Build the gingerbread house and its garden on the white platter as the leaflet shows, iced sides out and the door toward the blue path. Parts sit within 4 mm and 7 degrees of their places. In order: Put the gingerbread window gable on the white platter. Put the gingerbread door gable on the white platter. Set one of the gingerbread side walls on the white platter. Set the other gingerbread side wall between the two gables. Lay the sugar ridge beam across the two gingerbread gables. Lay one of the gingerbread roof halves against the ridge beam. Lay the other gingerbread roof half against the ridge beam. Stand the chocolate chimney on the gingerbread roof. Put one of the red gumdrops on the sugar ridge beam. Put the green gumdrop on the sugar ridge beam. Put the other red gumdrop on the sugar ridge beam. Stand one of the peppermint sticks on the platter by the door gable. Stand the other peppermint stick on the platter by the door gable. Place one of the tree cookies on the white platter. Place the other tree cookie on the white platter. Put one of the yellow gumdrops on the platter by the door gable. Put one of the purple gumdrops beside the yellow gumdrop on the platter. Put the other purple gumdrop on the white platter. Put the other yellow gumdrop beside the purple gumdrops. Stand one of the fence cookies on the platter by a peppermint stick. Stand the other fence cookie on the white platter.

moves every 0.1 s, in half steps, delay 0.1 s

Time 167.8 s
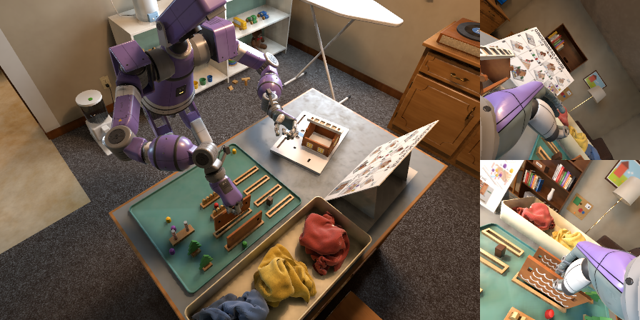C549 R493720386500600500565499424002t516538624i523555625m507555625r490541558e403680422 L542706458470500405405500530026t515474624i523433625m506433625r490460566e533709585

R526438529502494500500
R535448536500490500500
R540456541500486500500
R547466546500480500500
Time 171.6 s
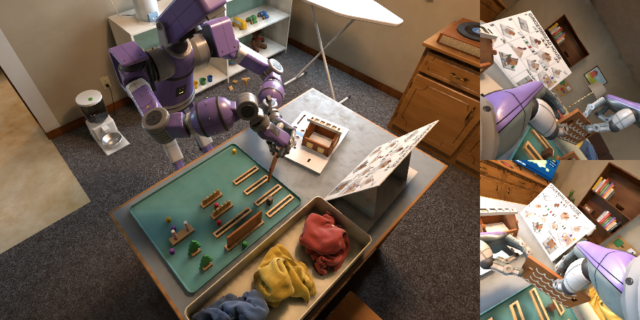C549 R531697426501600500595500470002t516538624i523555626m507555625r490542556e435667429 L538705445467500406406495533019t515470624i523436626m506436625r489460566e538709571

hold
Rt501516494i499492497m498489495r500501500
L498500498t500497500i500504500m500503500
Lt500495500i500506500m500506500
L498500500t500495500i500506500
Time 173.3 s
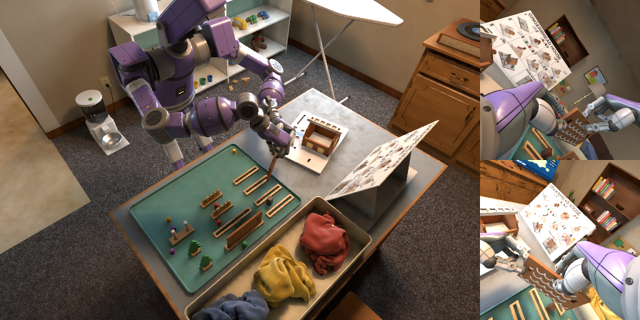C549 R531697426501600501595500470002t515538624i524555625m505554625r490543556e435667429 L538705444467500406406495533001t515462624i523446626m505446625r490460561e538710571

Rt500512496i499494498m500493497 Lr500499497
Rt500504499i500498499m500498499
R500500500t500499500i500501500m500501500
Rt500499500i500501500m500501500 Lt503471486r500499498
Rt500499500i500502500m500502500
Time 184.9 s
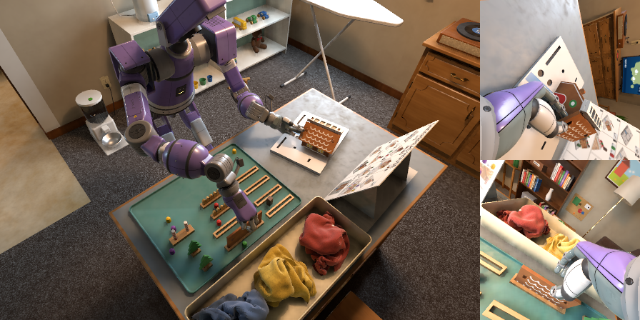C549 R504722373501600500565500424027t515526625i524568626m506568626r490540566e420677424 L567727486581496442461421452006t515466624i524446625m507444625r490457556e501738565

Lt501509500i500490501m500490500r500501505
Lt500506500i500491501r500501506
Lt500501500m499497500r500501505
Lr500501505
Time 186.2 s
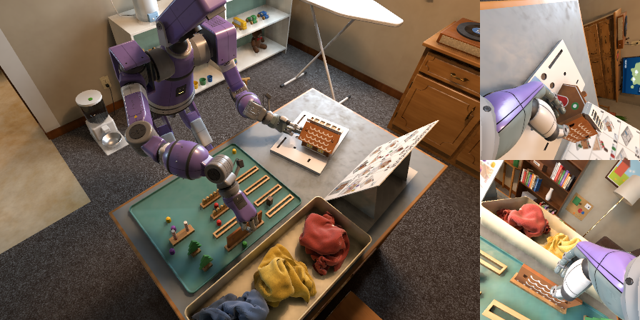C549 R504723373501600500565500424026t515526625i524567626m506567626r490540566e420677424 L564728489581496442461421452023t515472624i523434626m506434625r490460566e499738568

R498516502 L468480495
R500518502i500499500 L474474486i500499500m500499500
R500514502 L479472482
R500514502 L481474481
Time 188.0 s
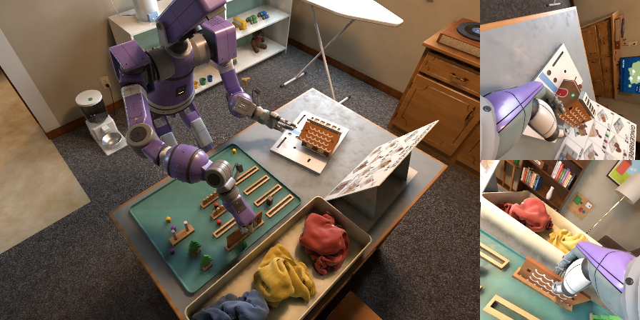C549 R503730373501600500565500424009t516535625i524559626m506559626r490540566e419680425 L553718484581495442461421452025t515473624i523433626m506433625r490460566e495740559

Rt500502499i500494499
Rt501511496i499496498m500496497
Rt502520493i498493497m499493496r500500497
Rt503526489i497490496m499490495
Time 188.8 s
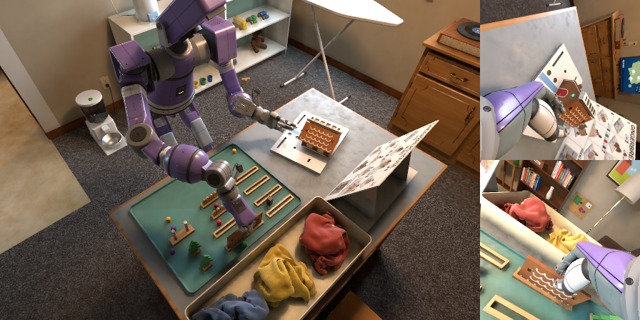C549 R503730373501600500565500424001t515539624i524555626m506555625r490540562e419680425 L553718484581495442461421452025t515473624i523433626m506433625r490460566e495740559

hold
Rr500501497 L500498500500500498500
L503494496503502494500
L508484491506508489500
Rr500501499 L512472486509512481500e513496506
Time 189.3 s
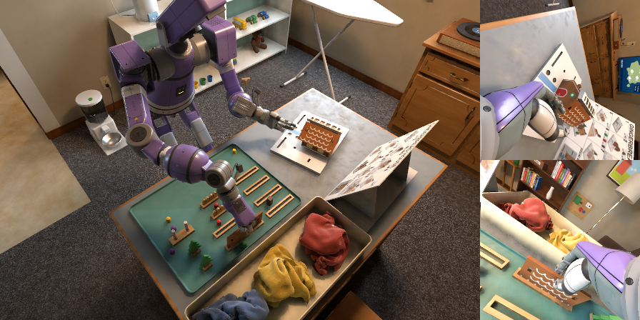C549 R503730373501600500565500424001t515539624i524555625m505555625r490541558e419680425 L553718484581494442460422452025t515473624i523433626m506433625r490460566e496740559

L515458482515516472500e509496506
L516446476518520462500e513496508
Rr500501499 L515434472524524453500e518494511
L509424469531526444500e520494511
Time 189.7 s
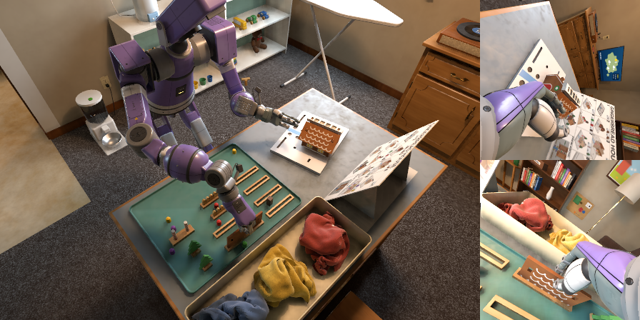C549 R503730373501600500565499424001t515539624i524555625m505555625r490542557e419680425 L555711481574488434444434450025t515473624i523433626m506433625r490460566e499739560

L502414466537526435500e524492514
L492412464542524426500e526490516
L478410460548522417500e527486519
L464414460554518407500e529484519
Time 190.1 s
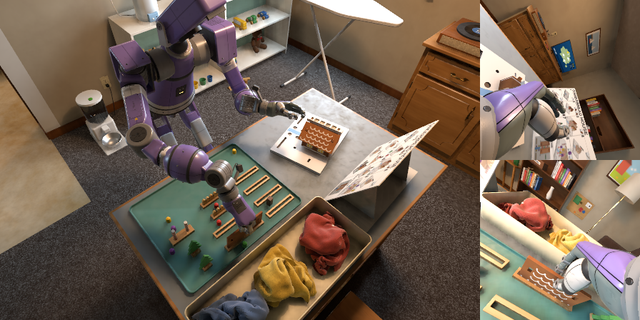C549 R503730373501600500565500424001t515539624i524555625m505555625r490543556e419680425 L556691472549479416413485453025t515473624i523433626m506433625r490460566e504737563

L453424462555514400500e531484521
L443438462556508392500e533484522
L433454463557504386500e533482520
L429470466556498379500e531480519
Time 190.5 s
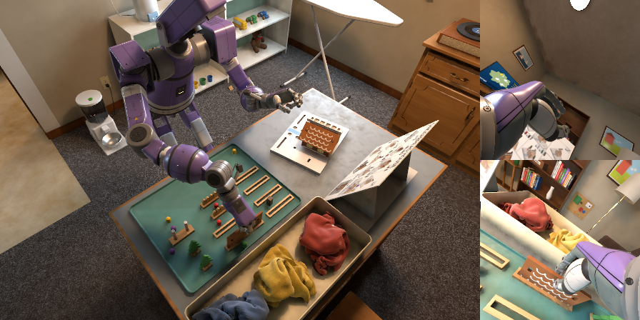C549 R503730373501600500565500424001t515539624i524555625m505555625r490543556e419680425 L547677464529487405422553469025t515473624i523433626m506433625r490460566e510734566

L430488470553496375500e531478519
L433510475549494374500e531478519
L440528480545494374500e529478519
L450540486541496375500e528476517
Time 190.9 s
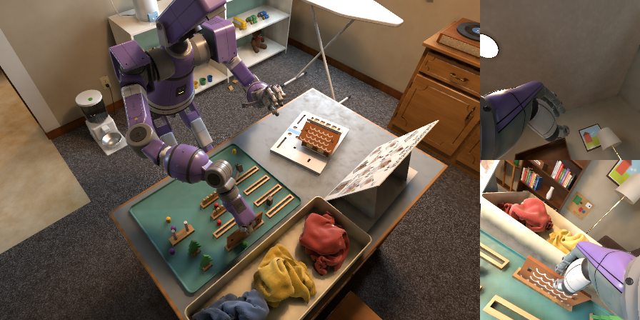C549 R503730373501600500565499424001t515539624i524555625m505555625r490543556e419680425 L533673457528503404495600501025t515473624i523433626m506433625r490460566e517729570

L461550492538498379500e526476514
L470554499532502378500
L483564503531504385500e526476514
L494564509529508397500e522476514
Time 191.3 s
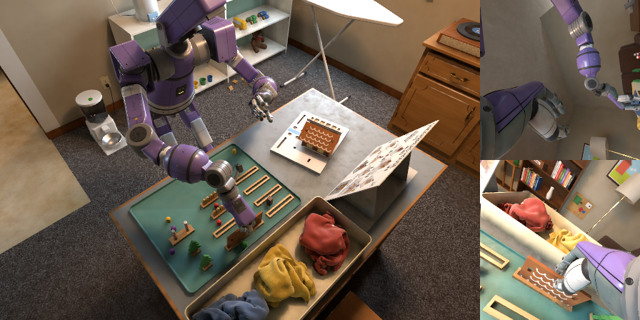C549 R503730373501600500565499424001t515539624i524555625m505555625r490543556e419680425 L523683455534500406580552529025t515473624i523433626m506433625r490460566e523724574

L504560515525510407500e520478511
Rt502522491i497487495m501490495 L509554518523512419500e520480511
L513548518521512431500e519482509
L515542519518512440500e515482508
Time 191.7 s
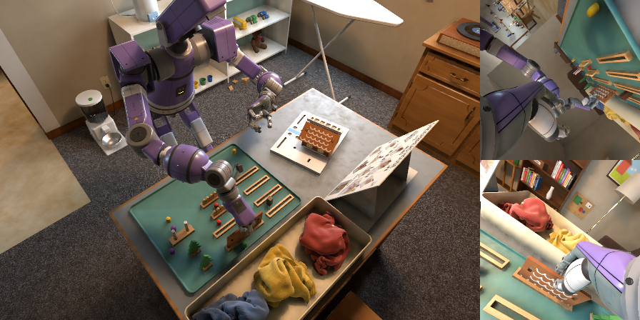C549 R503730373501600500565500424001t515539624i523555625m505555625r490543556e419680425 L522696457527496404595483527025t515473624i523433626m506433625r490460566e527720576

L513536518516510452500e511486508
L512526516512508463500e510490504
L509516510510506475500
L505508505506504487500
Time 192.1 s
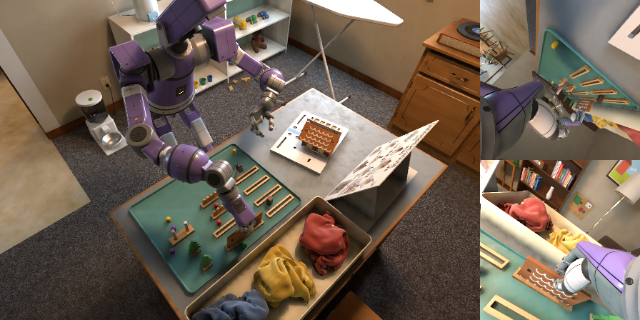C549 R503730373501600500565500424001t515539624i523555626m507555625r490543556e419680425 L525704461518499402583446516025t515473624i523433626m506433625r490460566e529717578

Le498500500
hold
hold
hold
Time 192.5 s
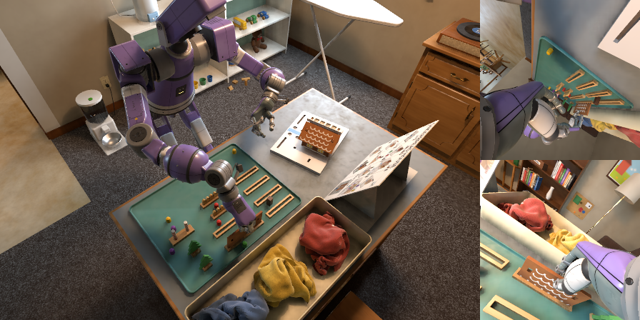C549 R503730373501600500565499424001t515539624i523555626m507555625r490543556e419680425 L525705462516500401580441513025t515473624i523433626m506433625r490460566e530716578

R500494500
R500486500
R500472500
R502460500
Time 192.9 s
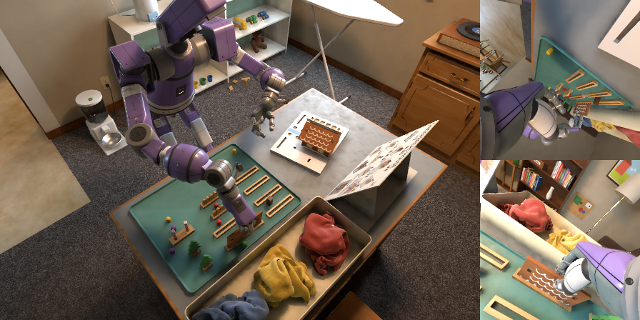C549 R503729373501600500565500424001t515539624i523555626m507555625r490543556e419680425 L525705462516500401580441513025t515473624i523433626m506433625r490460566e530716578

R501446504502506500500
R502438512506514499500
R501434516509520497500
R501436518509526497500
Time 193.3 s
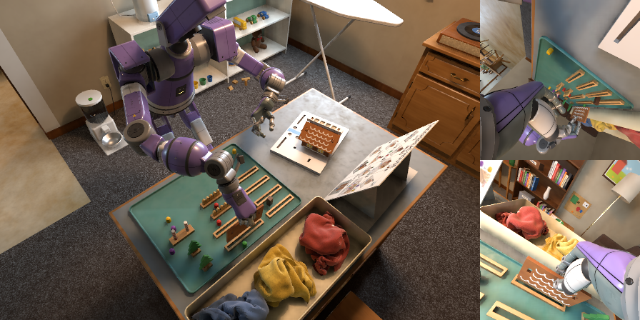C549 R504718374501600502561501421001t515539624i523555626m507555625r490543556e419675424 L525705462516500401580441513025t515473624i523433626m506433625r490460566e530716578

R504444523509528497500
R506462525509530497500
R508476526511530498500
R508484526511530498500
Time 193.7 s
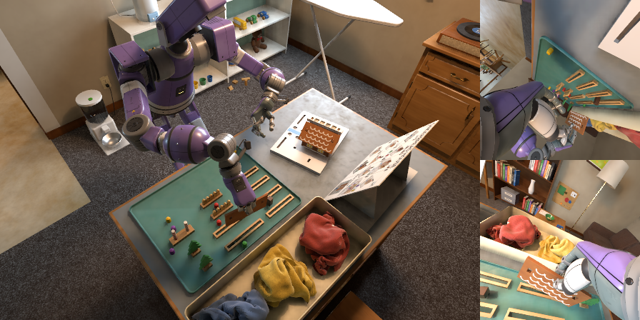C549 R504707379504600507544505410001t515539624i523555626m507555625r490543556e421669424 L525705462516500401580441513025t515473624i523433626m506433625r490460566e530716578

R508490528511530498500
R508494528511530498500
R508494528509532495500
R510494528509532495500
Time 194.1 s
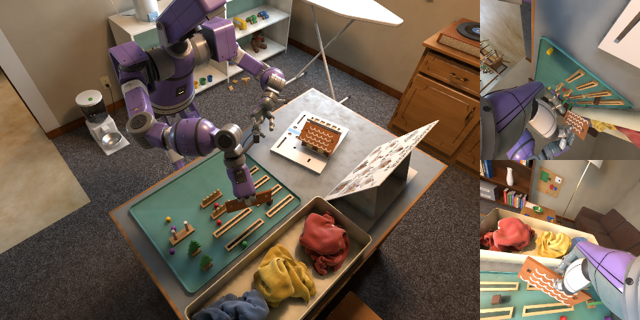C549 R506704385509599514523511403001t515539624i523555626m507555625r490543556e424668425 L525705462516500401580441513025t515473624i523433626m506433625r490460566e530716578

R508494526511530498500
R510494526511530498500
R510494528511530498500
R508492528511530498500
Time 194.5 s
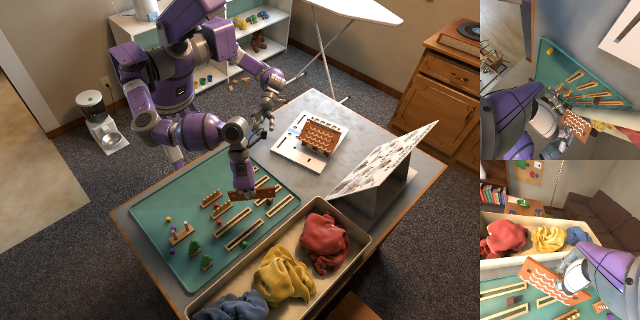C549 R508703391516597518501518402001t515539624i523555626m507555625r490543556e428667426 L525705462516500401580441513025t515473624i523433626m506433625r490460566e530716578

R508492528509530497500
R510494528509530495500t503522491
R509494530511530496500
R508494528511530498500
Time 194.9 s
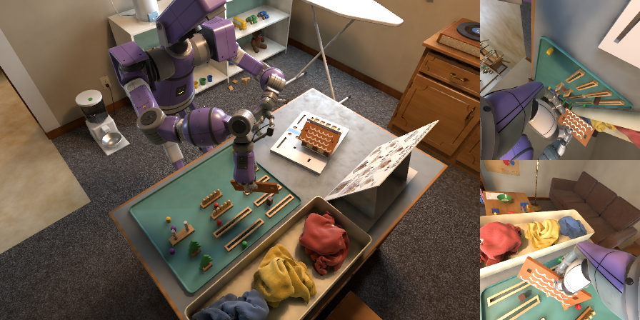C549 R511701397523595520479525405001t515539624i523555626m507555625r490543556e432666428 L525705462516500401580441513025t515473624i523433626m506433625r490460566e530716578

R508494528511530498500
R508494528511532498500
R508494528511530498500
R508494528509530495500e515490507
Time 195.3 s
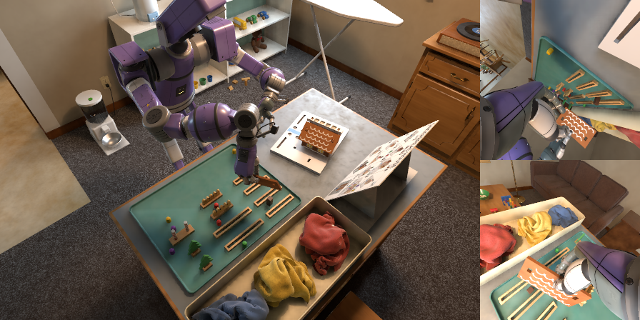C549 R512700403530593521459533415001t515539624i523555626m507555625r490543556e437666430 L525705462516500401580441513025t515473624i523433626m506433625r490460566e530716578

R508494528509530495500
R508494528511530498500e513482508
R510494528511530498500e513476508 L500500500
R508494528511530498500e511478508
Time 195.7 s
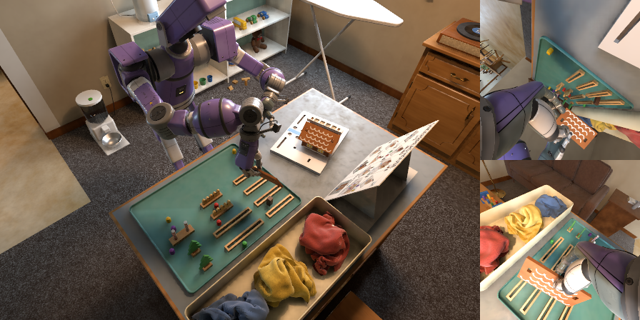C549 R514699409537591520442540429001t515539624i523555626m507555625r490543556e440664432 L525705462516500401580441513025t515473624i523433626m506433625r490460566e530717578

R508494528511530496500e509482508
R506494527511530496500e507482505
R508496528511530498500e509482508
R511496530511530498500e511482510
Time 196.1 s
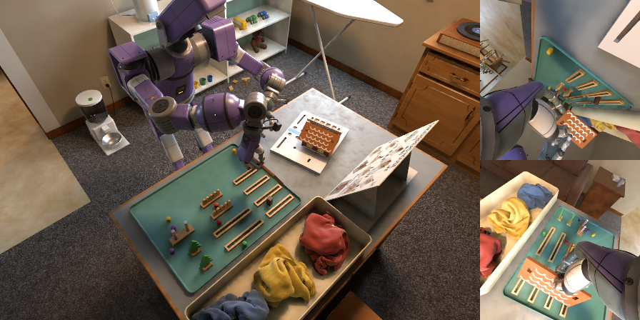C549 R516697415544588518429546446001t515539624i523555626m507555625r490543556e441659433 L525705462516500401580441513025t515473624i523433626m506433625r490460566e530716578

R517494533511532496500
R519498535509530495500e512484512
R520502538509528497500
R522500538509526497500e520484515
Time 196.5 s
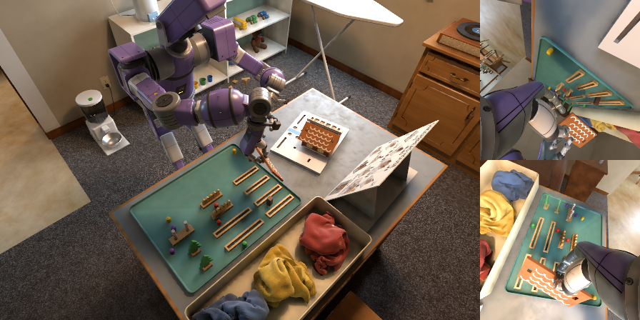C549 R520697422550586513421551467001t515539624i523555626m507555625r490543556e444656436 L525705462516500401580441513025t515473624i523433626m506433625r490460566e529716578

R521506532509520497500
R518502525507516497500
R513500518504510499500
R508504511502506500500
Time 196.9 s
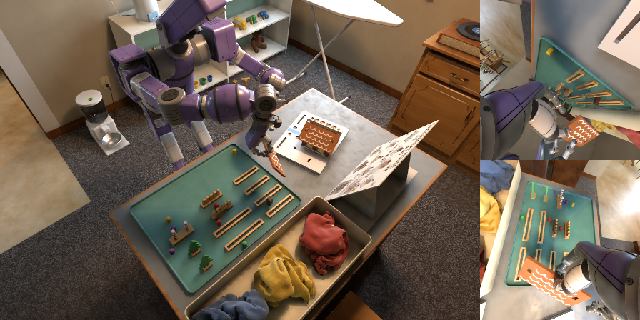C549 R524697429553584509418554483001t515539624i523555626m507555625r490543556e448655439 L525705462516500401580441513025t515473624i523433626m506433625r490460566e530717578

R503502505
hold
hold
hold
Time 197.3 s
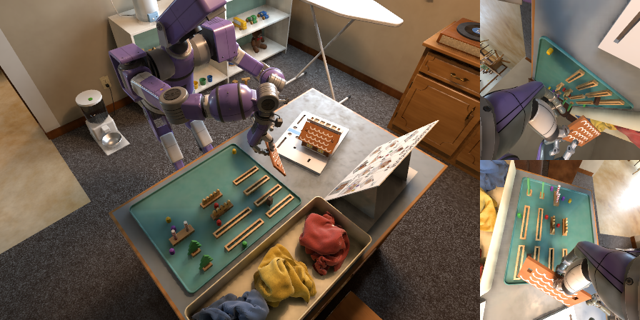C549 R525698430554584509417554486001t515539624i523555626m507555625r490543556e449655440 L525705462516500401580441513025t515473624i523433626m506433625r490460566e530717578

hold
L501500496
L500500488
L500500478500498502500
L501498470
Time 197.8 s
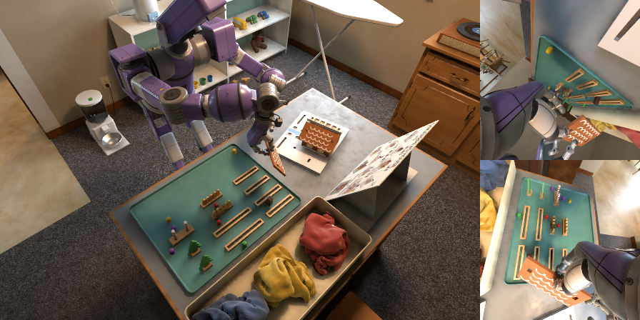C549 R525698430554584509417554486001t515539624i523555626m507555625r490543556e449655439 L525705460516500401580441513025t515473624i523433626m506433625r490460566e530717577

L501498468502498502500
L502498466t500499500i500501500
L501498470t500495499i500503499m500502499r500500499
L502500476500498500500t500498500i500502500m500502500r500501500
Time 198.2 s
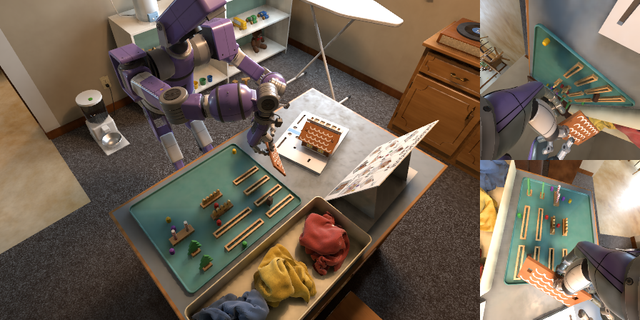C549 R525698430554584509417554486001t515539624i523555626m507555625r490543556e449655439 L526704453518501402581443514024t515473624i523434626m506433625r490460566e531718569

L503500484t500497499i500502499r500500499
Rt504522491i498488495 L504500490t500494498i500503499m500503499r500500498
Lt500501500i501500500m500501500r500500501
L500500500r500500501
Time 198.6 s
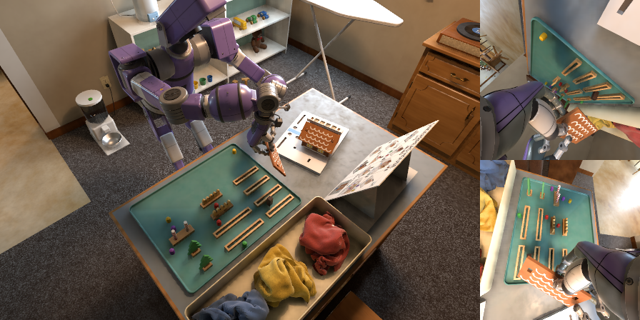C549 R525698430554584509417554486001t515539624i523555626m507555625r490543556e449655439 L526704450518501402581443515017t516468623i523437625m506436625r490460565e531719565

Li500498501m500499501
hold
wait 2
L502500502t500498501i500503500m500503500
Lt500496501i500506500m500505500
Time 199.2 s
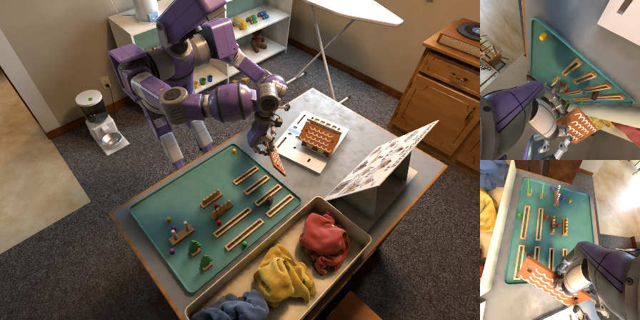C549 R525698430554584509417554486001t516539624i524555626m507555625r490543556e449655439 L526704450518501402581443514020t515471624i524435626m506436625r490460566e531719565

Lt500495500m500505500
Lt500494500i500506500m500505500
Lt500494500i500506500m500505500
Li500506500m500505500
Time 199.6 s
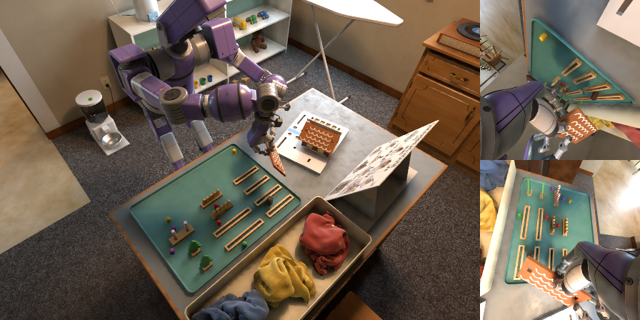C549 R525698430554584509417554486001t516539624i524555626m507555625r490543556e449655439 L526704450518501402581443514008t515465625i524442626m506442626r490460566e531719565

Lt500495500i500507500m500505500
Lt500497499i500503499m500501499
Lt501485495i498507497m500505497r500500499
Lt503473488i497511494m499510494r500500497
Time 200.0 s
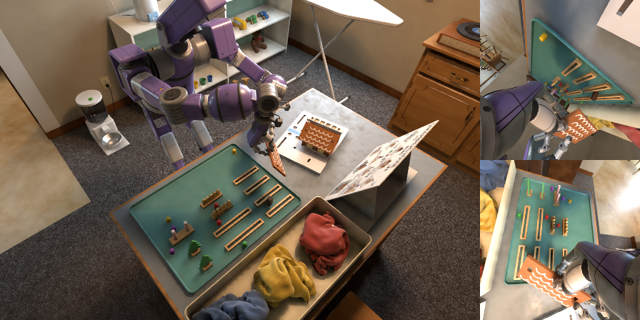C549 R525698430554584509417554486001t516539624i524555626m507555625r490543556e449655439 L526704450518501402581443514004t515464625i524446626m506445626r490460566e531719565

Lt504467484i496516492m499514492
Lt504469485r500500497
Li495517493m499515492r500500497
hold
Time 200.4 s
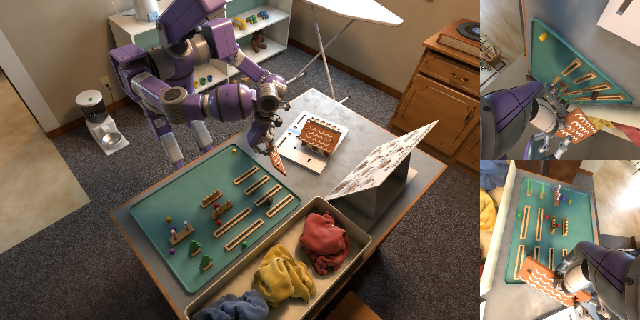C549 R525698430554584509417554486001t516539624i524555626m507555625r490543556e449655439 L526704450518501402581443514001t516461624i525446625m507445625r490460563e531719565

R500498500 Lr500500497
Rt502517494i498491497m499492497
R500500500t501506498i500497499m499497499 Lr500499497
Rt500499500i500501500m500501500
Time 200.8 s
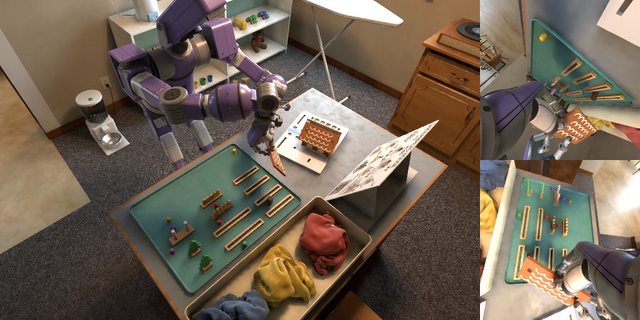C549 R525698430554584509417554486002t516538625i524555626m507555625r490543556e449655440 L526704450518501402581443514001t515461624i521445626m507445625r490460559e531719565

Rt500499500i500501500
Rt500499500i499502500m500502500 Lr500499498
Rt500498500i500502500m500503500
Rt500495500i500506500m500506500r500499502
Rt500490500i500510500m500510500r500499505
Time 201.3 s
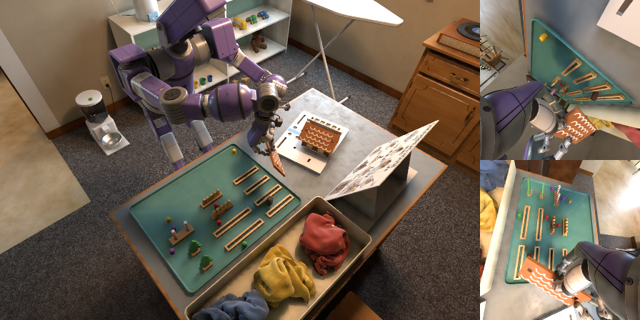C549 R525698430554584509417554486007t515536625i523557626m507558626r490543556e449655439 L526704450518501402581443514001t515461624i521445626m507446625r490458556e531719565

Rt500488500i500512500m500512500r500499505
Rr500499506
Rm499504500r500499505
Rr500499504
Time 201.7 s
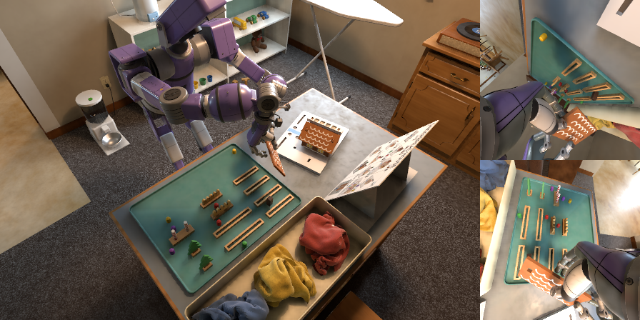C549 R525698430554584509417554486031t515524625i524569626m507570625r490541562e449655439 L526704450518501402581443514001t515461624i521445626m507446625r490458556e531719565

hold
hold
Rr500500501
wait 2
R496492499
R488482496e487480494
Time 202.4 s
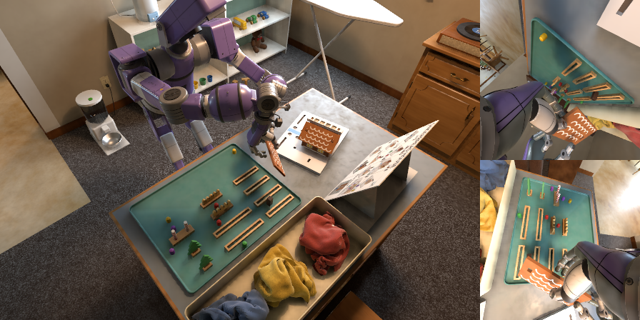C549 R525698430554584509417554486033t515522625i524571626m506571625r490540566e449655439 L526704450518501402581443514001t515461624i521445626m507446625r490458556e531719565

R473466492498498500500
R461458488498492502500e461458479 Le500498502
R452472482495484503500e455460476 Lt503470485m498514493r500499500
R449484478493476505500 Le498504498
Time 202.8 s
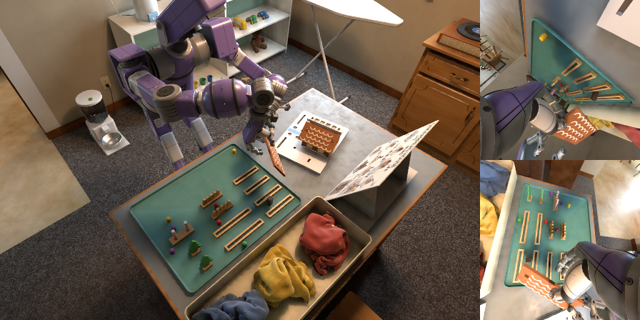C549 R520692429553584509417554483033t515522625i524571626m506571625r490540566e444649437 L526704450518501402581443514001t515461624i521445626m507446625r490458556e531718566

R450496474491472507500 L504498503i499518492m500513493
R450500474490472509500 L509498506500498500500m504510495
R452496474490472509500e456480483 L521490509500494498500
R452498474490470509500e454472486 L528490517500492498500i494510495m501513493
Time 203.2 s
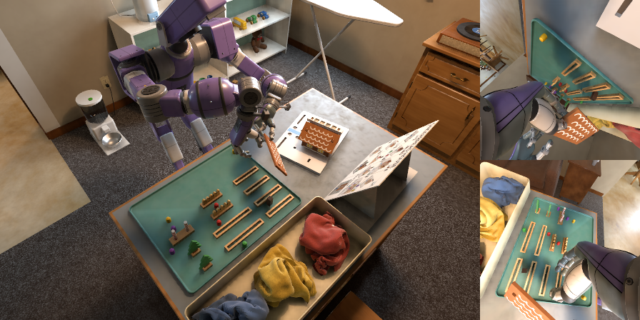C549 R509690423548587513420549465033t515522625i524571626m506571625r490540566e434646431 L527704450519501402580443515001t515463625i527448625m504446625r490457556e531718566

R453496476491470507500 L535488522501490496500t503468485i494507497m499515492
R451498476491472507500 L544488525503488496500i494509496
R453496476491472507500 L554482529503486496500t504469485i496514494
R452500474491472507500 L559482534503484496500
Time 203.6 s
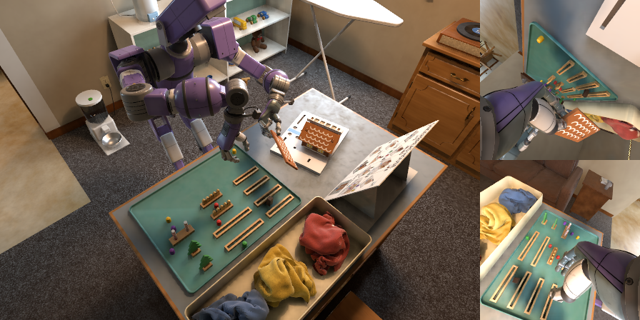C549 R499689418540590516428542445033t515522625i524571626m506571625r490540566e424642428 L535701455526502403578441520001t514461624i524446626m504445625r490457556e533715570

R451502476491472507500 L559482538501484496500i496516493m502513493
R451502478490472509500 L555484537501484496500e503486533
R449504478490472509500 L554486539503484496500
R447506477491472507500e442496493 L554488541503482496500
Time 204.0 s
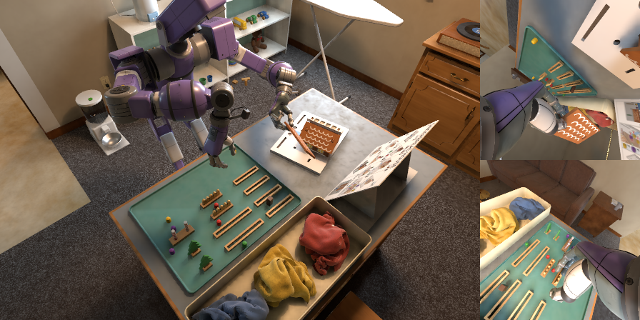C549 R488690413531593517440534428033t515522625i524571626m506571625r490540566e413642425 L548698463537502407574438528001t515461624i522445626m506445625r490457556e535711578

R443506477491472507500 L549490545503482494500t504470486i498517492m499514492
R437508478489472506500 L545494548501482494500
R434514481491472507500 L540498551501482496500
R432516483491472507500 L542502553503482496500i496515494m497515492e481498540
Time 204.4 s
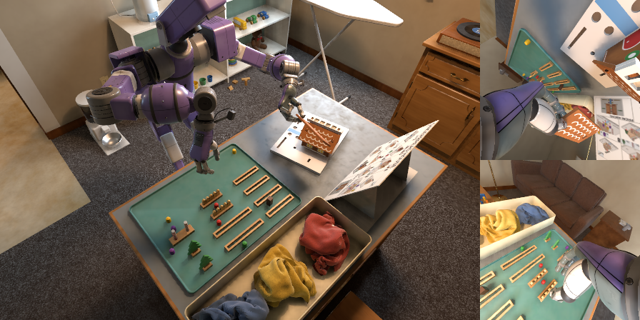C549 R475691408523596516455525414033t515522625i524571626m506571625r490540566e400642424 L559696473548503413568435535001t515462624i524446625m508445625r490457556e534707586

R430518483491472507500 L540504555503482494500
R428520482491472507500 L537504557503482494500
R426520482491472507500 L537502561503482496500i498518492m504510494
R426520484491472507500 L537502561503482496500
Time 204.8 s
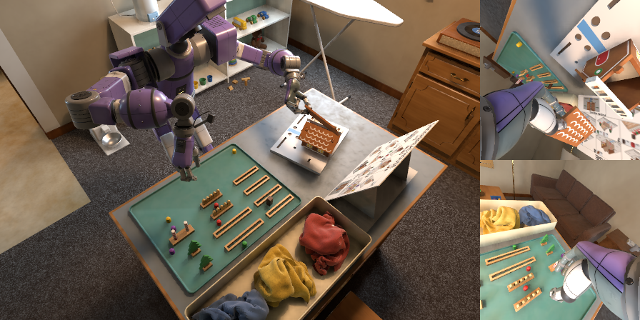C549 R460695404516598513473517405033t515522625i524571626m506571625r490540566e383646424 L568696485559502420560432542001t515462624i522445626m501447625r490457556e530706594

R428518484491472507500 L535502560503482494500
R426518484490472509500 L535504558503482494500t503469485i493511495m500515492e467520519
R426518484489472508500 L535512556501480496500i493509496m498516491
R428520484489472506500 L534520552501480496500
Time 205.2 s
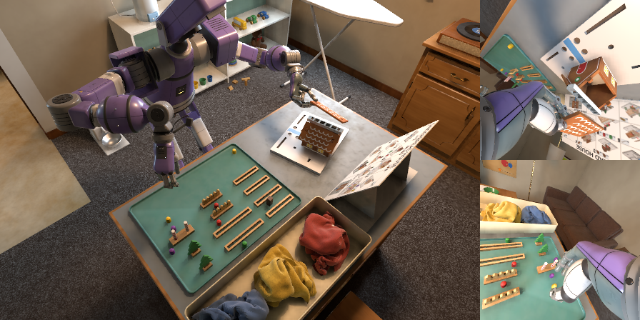C549 R444699400508599509493509401033t515522625i524571626m506571625r490540566e366652429 L576697498569502428552430548001t515462625i527449625m508444626r490457556e523709600

R434520485491474505500 L529534547503482496500t504469485i496513494m495516491
R439516486493476505500 L526548541503484496500
R449512488495480505500 L519558531503488496500
R461510492495486505500 L512562524503490496500
